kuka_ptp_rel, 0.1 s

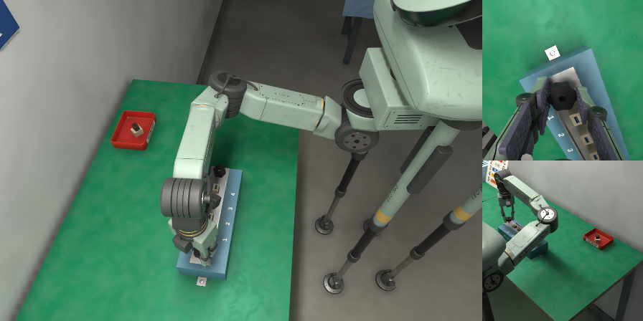R joints 11 103 -76 93 -76 103 -151, 633 315 108, 0 0 -100, 84 -54 1, 33. Torso joints 556. Base. Camera 528 599 857, 1 -58 -81, -100 0 -2

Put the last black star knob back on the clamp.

PTP_REL {A1 0.05, A2 -0.12, A3 -0.11, A4 0.21, A5 -0.09, A6 -0.14, A7 0.11}
GRIP(0.0)
